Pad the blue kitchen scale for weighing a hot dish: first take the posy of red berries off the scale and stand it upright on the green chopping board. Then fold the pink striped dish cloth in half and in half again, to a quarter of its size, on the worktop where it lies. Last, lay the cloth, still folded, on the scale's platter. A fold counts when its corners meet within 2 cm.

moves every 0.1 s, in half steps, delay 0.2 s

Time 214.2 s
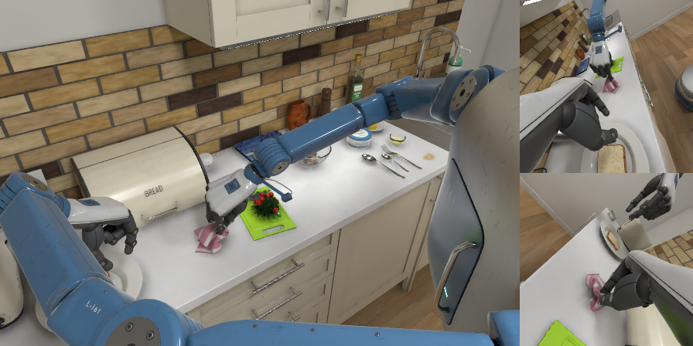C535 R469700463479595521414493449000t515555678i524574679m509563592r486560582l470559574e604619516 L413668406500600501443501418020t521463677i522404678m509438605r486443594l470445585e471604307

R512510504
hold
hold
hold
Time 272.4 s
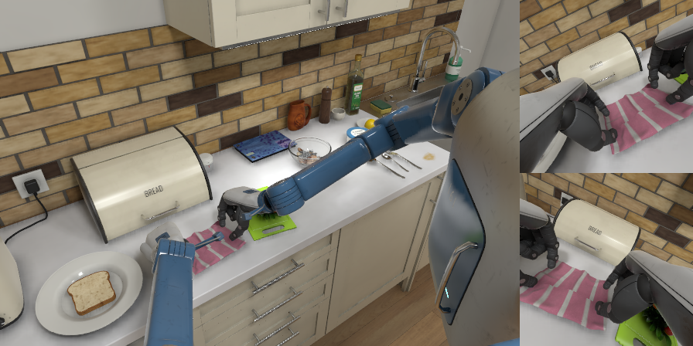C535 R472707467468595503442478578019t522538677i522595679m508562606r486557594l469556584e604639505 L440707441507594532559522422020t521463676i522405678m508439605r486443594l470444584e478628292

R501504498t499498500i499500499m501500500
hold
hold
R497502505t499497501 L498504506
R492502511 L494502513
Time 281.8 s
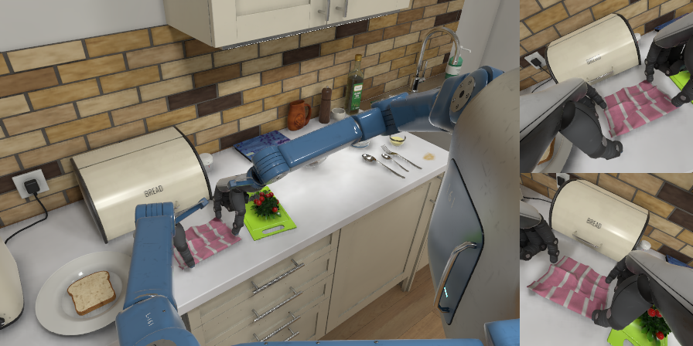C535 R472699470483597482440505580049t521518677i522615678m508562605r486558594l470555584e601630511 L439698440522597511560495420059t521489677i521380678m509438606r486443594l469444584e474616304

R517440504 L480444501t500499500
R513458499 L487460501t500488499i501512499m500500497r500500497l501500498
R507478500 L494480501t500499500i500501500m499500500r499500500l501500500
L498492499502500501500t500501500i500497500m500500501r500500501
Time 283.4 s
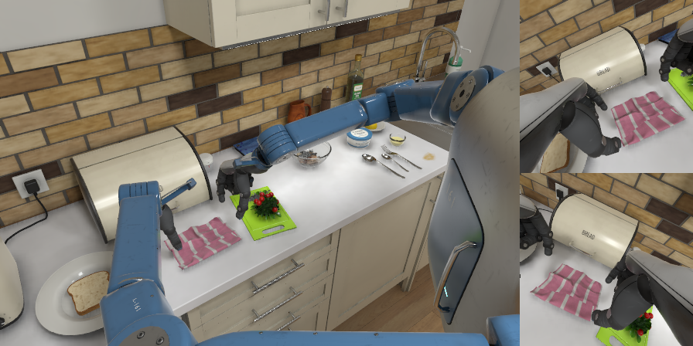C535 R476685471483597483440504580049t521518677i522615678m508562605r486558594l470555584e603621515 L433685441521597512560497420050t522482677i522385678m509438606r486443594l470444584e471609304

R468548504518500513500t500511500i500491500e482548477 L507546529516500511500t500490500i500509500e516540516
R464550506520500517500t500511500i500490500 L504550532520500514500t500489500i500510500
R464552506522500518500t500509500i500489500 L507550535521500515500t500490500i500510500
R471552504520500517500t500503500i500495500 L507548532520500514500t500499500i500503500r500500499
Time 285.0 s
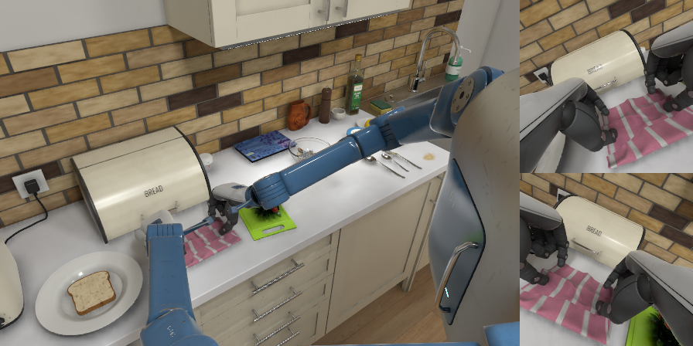C535 R464708474469595502442479579019t522540676i522597678m509562605r486557594l470556584e599640505 L433707453508595531558520421021t522463676i522403678m509438605r486443594l470444585e480627308

R517502475t499492502e500502497 L520502475e496504478
R528502461t499492502 L529502459t499504501
R533504453t499491502 L533500453t499506501
R534504451 L534502451
R533506453t499491501 L535502454t499506500
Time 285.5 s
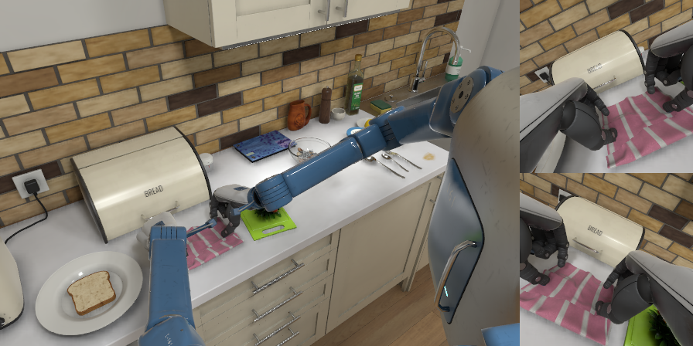C535 R466708471469595502442479579020t522538676i522597678m509562605r486557594l470556584e600640505 L436707450507595530558521422020t522462677i522403678m509438605r486443594l470444585e479628303

R532506454 L535504454
R532506454 L535504454
R534506451t498492501 L533502453
R534508451e501516488 L533502453
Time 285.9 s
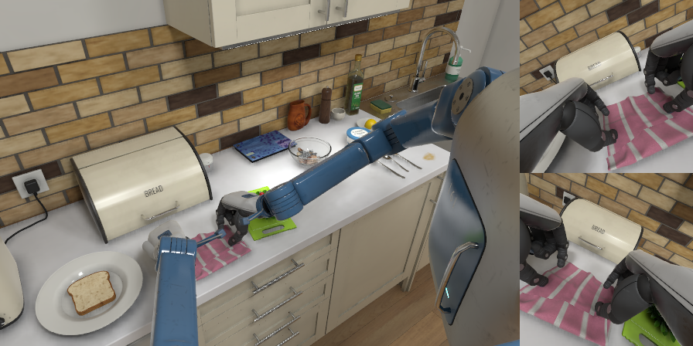C535 R472707462468595502442479579022t522537676i522597678m509562605r486557594l470556584e602642503 L442707441507595531559521422023t521464676i522403678m509438605r486443594l470444585e480633292

R534508451t498492501 L535502454t500503501
R533508453 L533502453
R532508454t498491502 L534504455e502502460
R531508456 L530504457e502500462
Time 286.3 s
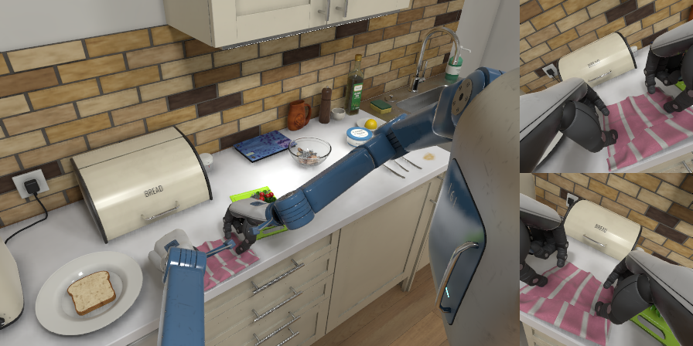C535 R478707454468595502442479579022t522537676i522597678m509562605r486557594l470556584e603645501 L448707432507595531559521422023t521465676i522403678m509438605r486443594l470444585e481636281

R524508466 L523502467
R514508480t498489501 L514502480
Rt497488501
hold
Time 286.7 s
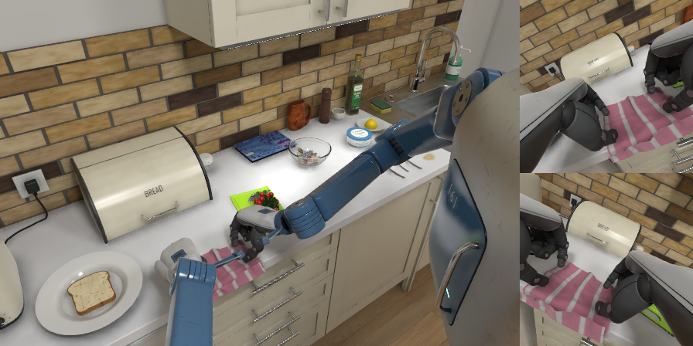C535 R484707446468595502442479579020t522538677i522597678m509562605r486557594l470556584e604648499 L453707424507595531559521422022t522464677i522403678m509438605r486443594l470444585e483637273

hold
Rt497488502 Lt499503501
hold
hold
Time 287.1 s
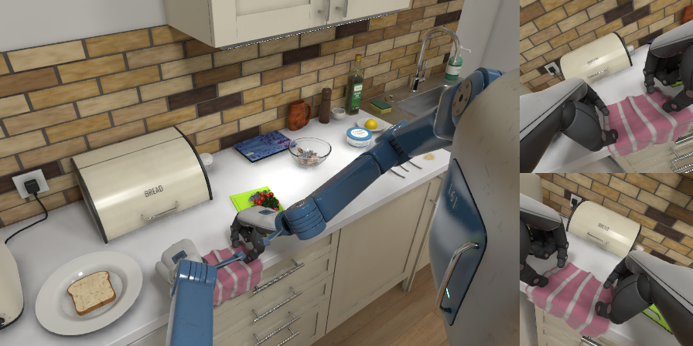C535 R484707446469595501442480579021t522537676i522597678m509562605r486557594l470556584e604649499 L454707424508595531559521422022t522464677i522403678m509438605r486443594l470444585e483637272

Rt497487501
hold
Rt497486501 Lt499504500
hold
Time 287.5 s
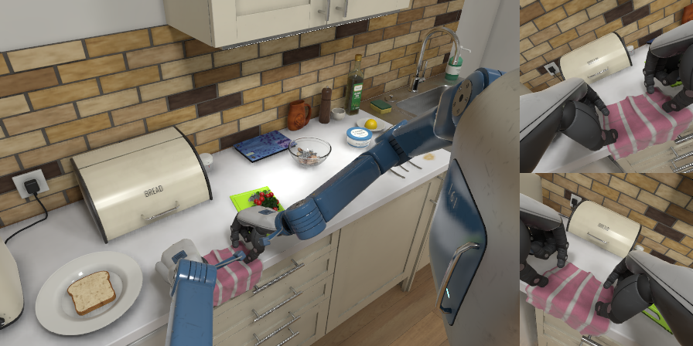C535 R484707445469595501442480579021t522537677i522597678m509562605r486557594l470556584e604649499 L454707424508595530558520421022t521464677i522403678m509438605r486443594l470444585e482637273

hold
hold
R504508498500498500500 L501502498498500499500
R502510501490498493500t497488502 L500504500489500492500
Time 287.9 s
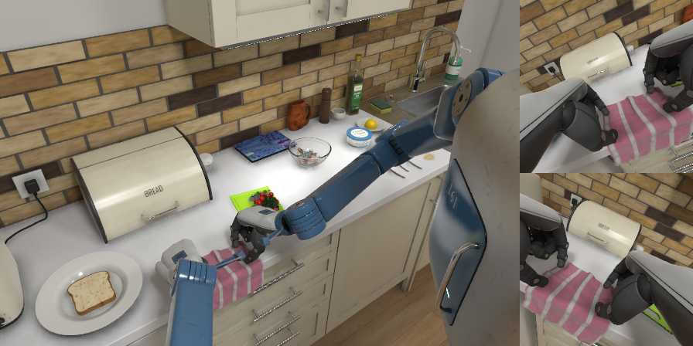C535 R484707445469595501442480579023t521536676i522597678m509562605r486557594l470556584e604649499 L454707424508595530558520421022t521464677i522403678m509438605r486443594l470444585e482637273

R499512504482500485500 L498506503479500485500
R497512505475500480500 L495506507474500482500
R498510503475500480500 L497504505475500483500t499504501
R500506503478500482500 L498500503477502484500
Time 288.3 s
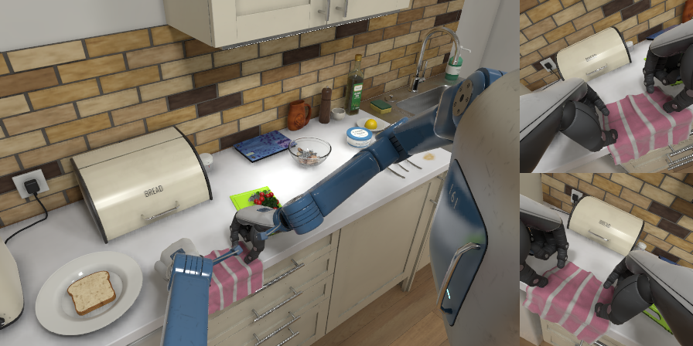C535 R484708446473596495441487580024t521535677i522597678m509562605r486557594l470556584e604647500 L454708424513596524559512420022t521464676i522403678m509438605r486443594l470444585e480632277

R502498501480500486500t498492500 L499496502479502485500
R502494501480500486500t500500499 L497494500479500485500t500499500
R499494504480500486500t502509499 L498494503480500486500t501497499
R491496516487500491500t502510499 L491496513
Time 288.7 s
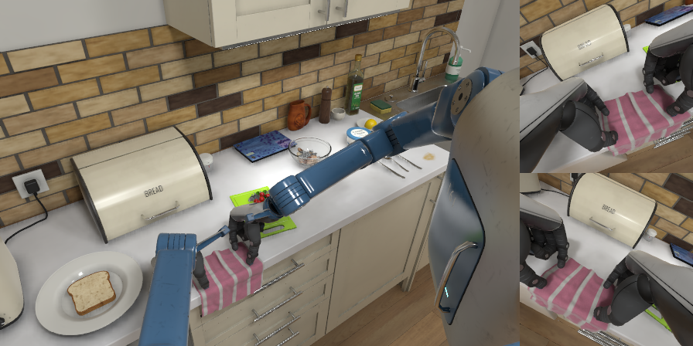C535 R484709446485597480440508580034t519525678i522598678m509562605r486557594l470556584e602643503 L453708425525597508559492420026t520468677i522403678m509438605r486443594l470444585e475624287

R482498526 L484498523i499499501
R477498533 L482498529e503492548
R476498534i499502501 L479498529i498497500e503490548
R476498537i499502501 L479500529e507498549
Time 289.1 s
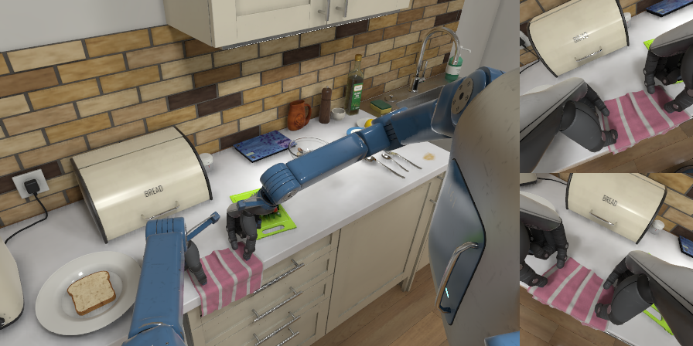C535 R482708449492595471441519579023t521535677i522595677m509562605r486557594l470556584e601640505 L452708427531595500558481421022t521465676i522405678m509438605r486443594l470444585e475621296

R476500534i499503501 L479500529i499496500
R476500534 L481498531i499495501
R476500534i499504501e485492504 L479498529
R475500536 L479500529
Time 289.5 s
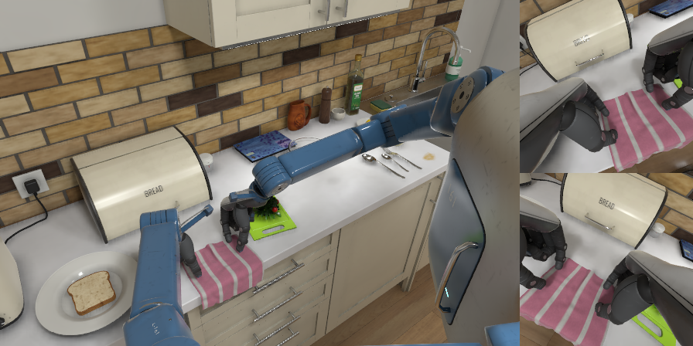C535 R477708456492595471441519579021t521536677i522595678m509562605r486557594l470556584e600638506 L447708433531595500558481421022t521465676i521405677m509438605r486443594l470444585e475620304

R475500536i498505501 L479500529i499496501
R477502536 L479500529
R477502536i499506500 L479500529i499495501
R477502536 L479502529
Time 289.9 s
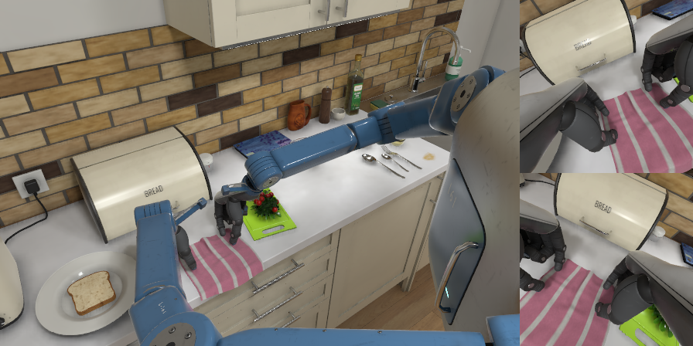C535 R472708463492595471441519579021t521536677i521595678m509562605r486557594l470556584e598636507 L443707440531595500558481421022t521465676i521404678m509438605r486443594l470444585e478620313

R476502534i499507501 L480502528
R477500533 L482502526
R479498529 L484498523
R489490516i499507501 L490486515
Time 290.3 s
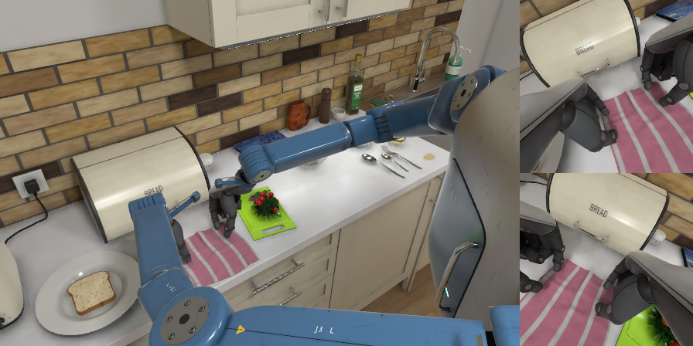C535 R467708471492595471441519578022t521536677i521595677m509562605r486557594l470556584e596635507 L438707446531595500558481421023t521465676i521404678m509438605r486443594l470444585e481619323

R497478505 L497474505
R501478498 L501474498i500499500
Ri500497500 L503482495i500502499
Ri500495499 Li500503499
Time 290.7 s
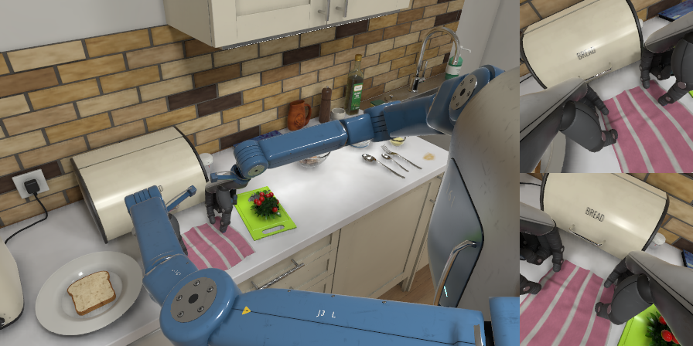C535 R463707475492595470441519579025t521536677i521602679m509562605r486557594l470556584e594634508 L435706450531595499558481421024t521465676i521400679m509438605r486443594l470444585e482618328

hold
Li500501500
hold
R502494497t500497500i500502500 L503494495t500503500i500497500
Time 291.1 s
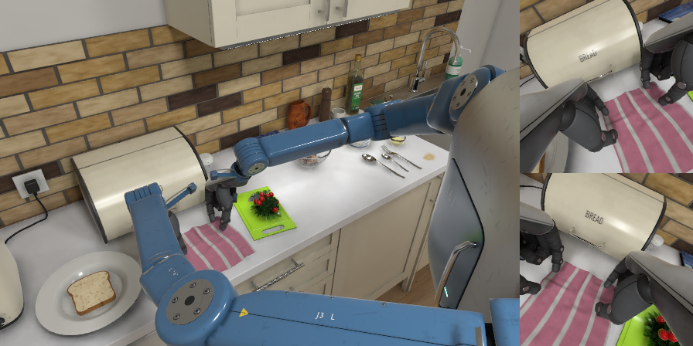C535 R464705475492595471441519579023t521536677i521599678m509562605r486557594l470556584e594634508 L436704450531595500558481421023t521465676i521402678m509438605r486443594l470444585e482617327

R505482493t500494500i500505500 L502478490502500501500t500506500i500494500
R510466492503500502500t500491500i500508500 L502456484505500506500t500509500i500491500e481482472
R519452487509500504500t501490500i500510500 L500436473512500511500t501510500i500490500e466476437
R531444477513500506500t501489500i500510500 L502428462515500513500t500511500i499489500
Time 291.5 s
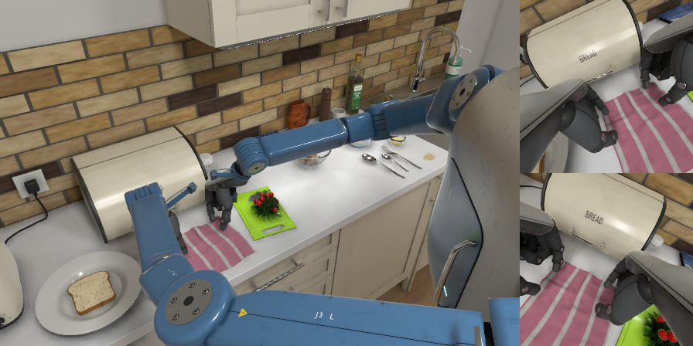C535 R464705475492595471441519579027t521533677i521600678m509562605r486557594l470556584e595634508 L436703449530595500558481421027t521468676i522400678m509438605r486443594l470444585e481617326

R537440472514500508500t500491500i500508500 L502432460516500511500t500508500i500492500
R538442473516498509500e515476513 L503444468513500509500t500505500
R535452478513498506500t500498500 L503468482
R528464485509498504500 L502488494503502500500
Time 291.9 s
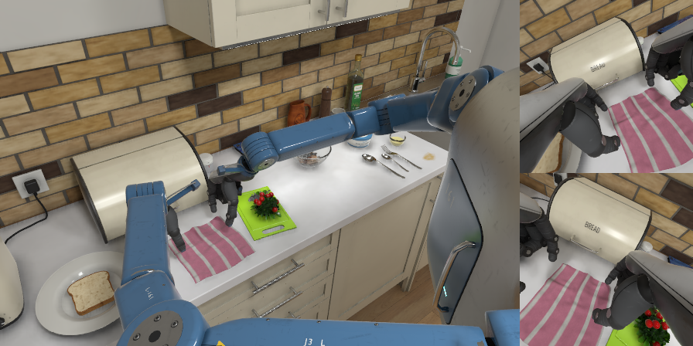C535 R468694472487597478441510580047t522520677i521613678m509562605r486557594l470556584e598630511 L435690444521597509560494420047t521480676i521386678m509438605r486443594l470444585e473612309

R514480490
R505492496
R501496496500500500500
hold
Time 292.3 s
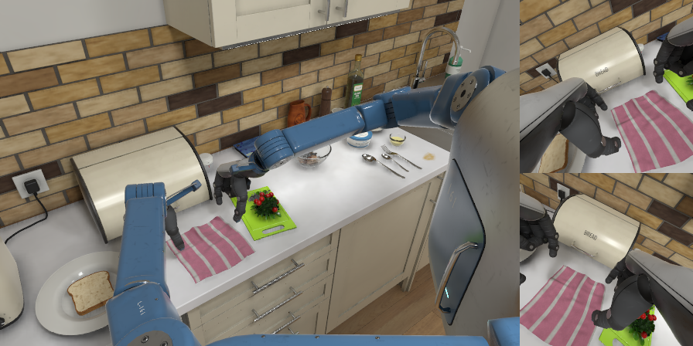C535 R474687470483597485440501580050t521517677i521615678m509562605r486557594l470556584e601626513 L435687442519597512559498420049t522482676i522385678m509438605r486443594l470444585e472611304

hold
hold
R503520495 L513518502
R505540493500502500500 L521538508
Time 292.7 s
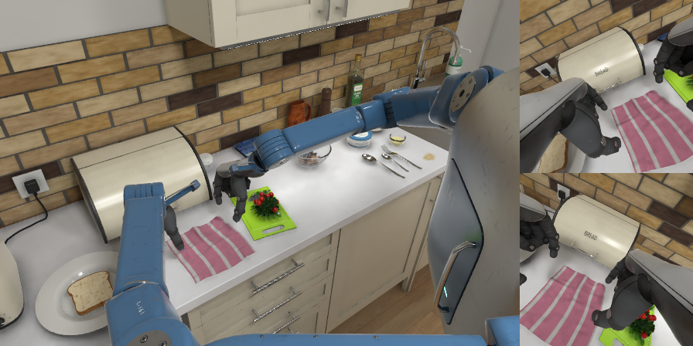C535 R473686469483597485440501580050t522517677i521615678m509562605r486557594l470556584e601626513 L435686442520597512559498419049t522482676i522385678m509438605r486443594l470444585e472611304

R506558487501504498500 L531556512499502502500
R506558487 L529554511500502503500
R506554487502502501500 L530552509e516528519
R507546490502502501500 L524544504e514522515
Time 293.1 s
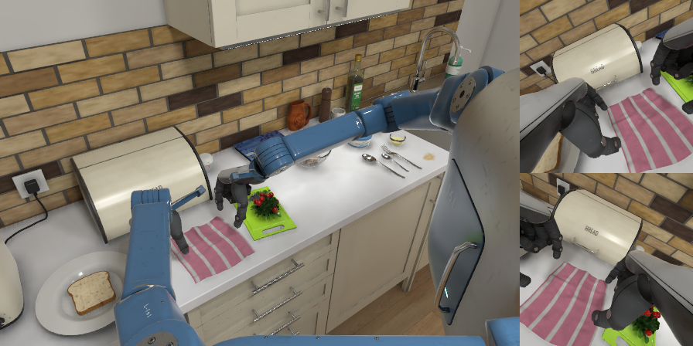C535 R474693469483597486441502581050t522517677i521615678m509562605r486557594l470556584e601630511 L438693444520597512559498419049t521482676i522385678m509438605r486443594l470444585e474615306

R506528492 L518524503502502501500
hold
L503496500
hold
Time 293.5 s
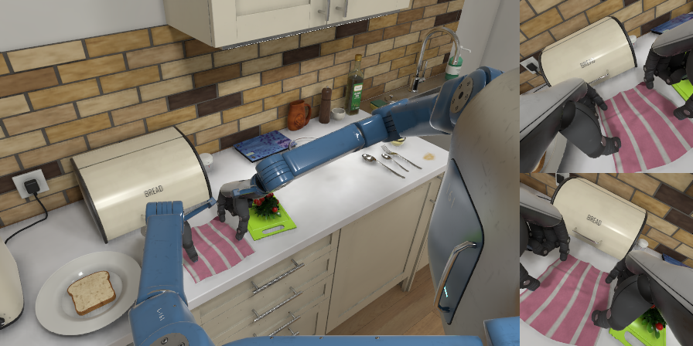C535 R475703467483598486442501582050t522517677i521615678m509562605r486557594l470556584e601635508 L442702446519597512558498419049t522482676i522385678m509438605r486443594l470444585e476620308

hold
R500510497 L501510498
R498522496501502498500 L503524500
R499526494e488516489 L504528498
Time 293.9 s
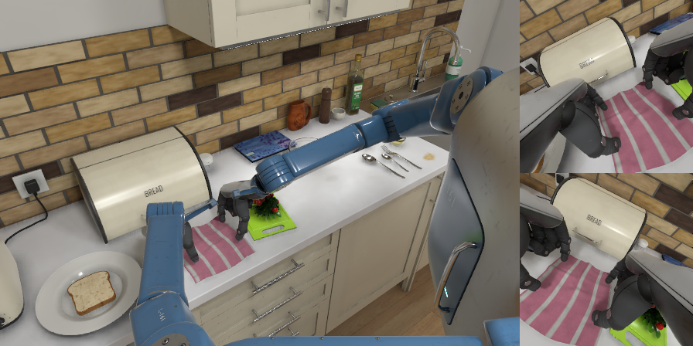C535 R475703467483598486442501582050t522517677i521615678m509562605r486557594l470556584e601635508 L442702446519597512558499418049t522482676i522385678m509438605r486443594l470444585e476620308

R498520496e490510493 L502522497
R501514498 L501516496
R502514497 L502514497
L502506497
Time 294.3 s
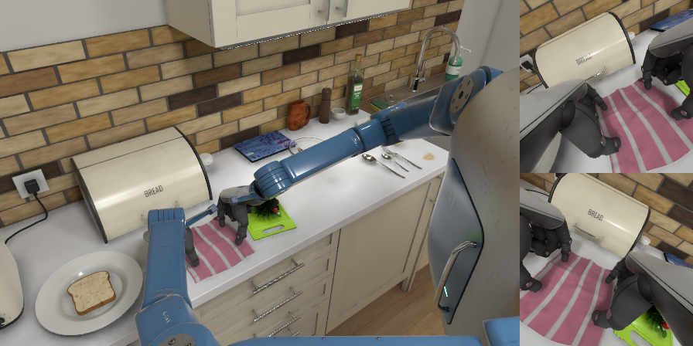C535 R474708467484598487443501582050t522517677i521615678m509562605r486557594l470556584e600637507 L442708446519597512557499418049t522482676i522385678m509438605r486443594l470444585e478622309

L502504497
hold
hold
hold
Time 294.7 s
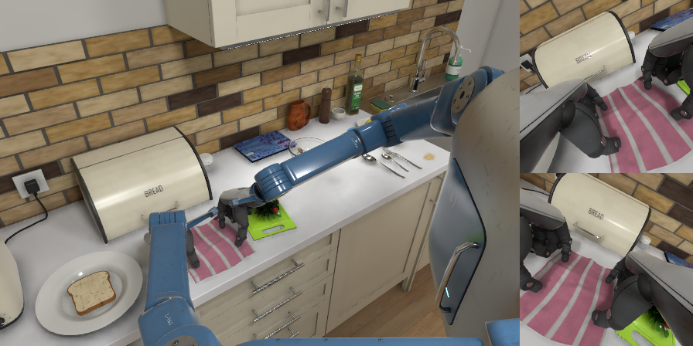C535 R474709466483598487443501582049t522518677i521615678m509562605r486557594l470556584e600638506 L442709446519597513558500418049t522482676i522385678m509438605r486443594l470444585e478623310

L502506497i499499500
L502508497
Rt499500500 Li499498500
hold
Lt500498501
hold
Li500497501
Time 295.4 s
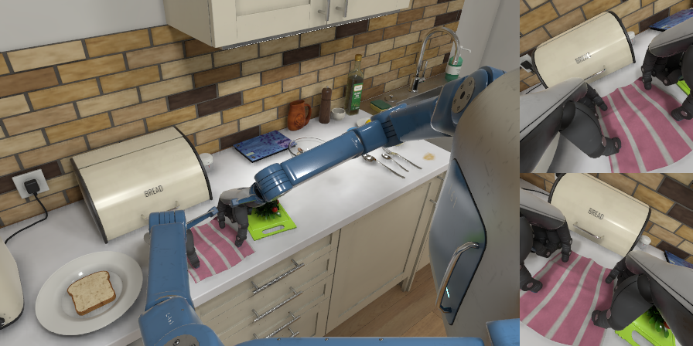C535 R474709466483598487443501582050t522518677i521615678m509562605r486557594l470556584e600638506 L442709447519597512557500418050t521483676i521386678m509438605r486443594l470444585e478623310

Rt500504500i500497500 Lt500496500i500503501
Rt500505500i500495500 Lt500495499i500505500
Rt500505500 L503510495i500505500
Rt500505500i500495500 Lt499495500i500506500
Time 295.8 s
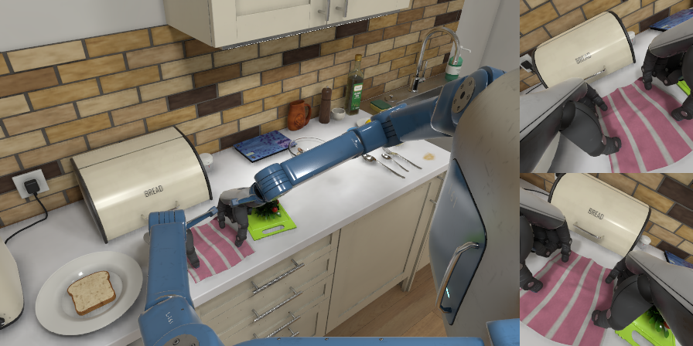C535 R474709466483598487443501582048t521518677i521614678m509562605r486557594l470556584e600638506 L442709447519597512557500418048t522482677i521387679m509438605r486443594l470444585e478623310

Ri500495500 Lt499496500
Rt500504500i500495500 Lt499496500
Rt500504500i500495500 Lt499495500i500506500
Rt500505500i500495500
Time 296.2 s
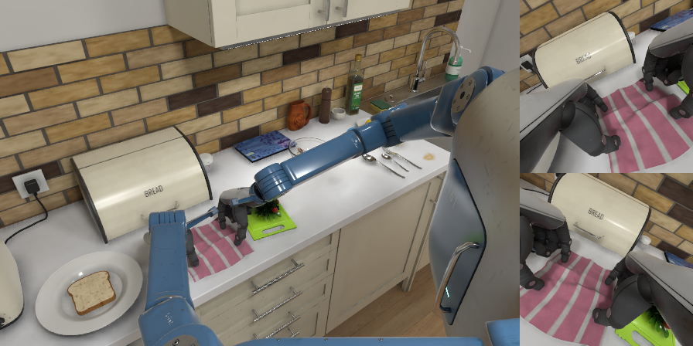C535 R474709467483598487443501582042t522522677i522609678m509562605r486557594l470556584e600638506 L442709447518597513558500418043t522478677i521389679m509438605r486443594l470444585e478623310

Rt500505500i500495500 Lt499495500i500507500
Rt499505500i499495500 Lt500495500i500507500
Rt499505500i499495500 Lt500495500i500507500
Rt499506500i500495500 Lt500495500i500508499
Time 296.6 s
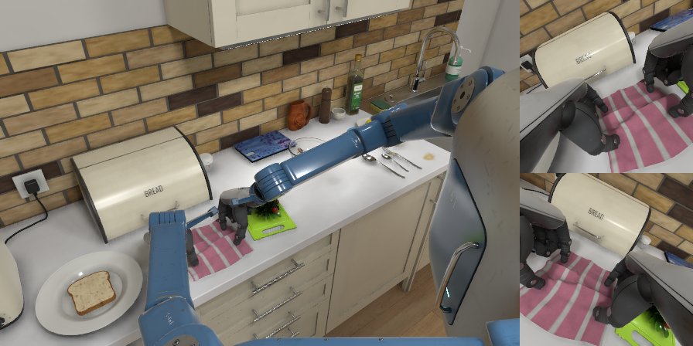C535 R474709466483598487443501582036t522526677i522604678m509562605r486557594l470556584e600638506 L442709447518597513558500418039t522476677i521392679m509438605r486443594l470444585e478623310

Rt499506500i500494500 Lt500494500i500508499
Rt500506500i500494500 Li500507500
Rt500506500i500494500 Lt499494500i500505500
Rt500506500i500494500 Lt499494500i500506500
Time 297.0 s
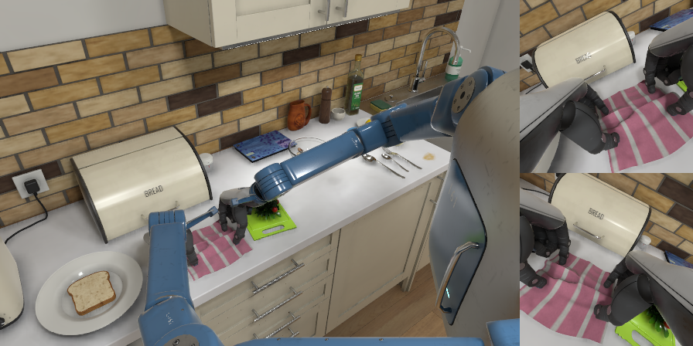C535 R474709466483598487443501582028t522531677i522599678m509562605r486557594l470556584e600638506 L442709446519597512558499418032t522472677i522399678m509438605r486443594l470444585e478623310

Rt500506500i500494500 Lt499494500i500507500
Rt499507500i500494500 Lt499493499i499507499
Rt499507499i500494499 Lt499493499i500507499
Rt499508499i500494500 Lt499494500i500507500
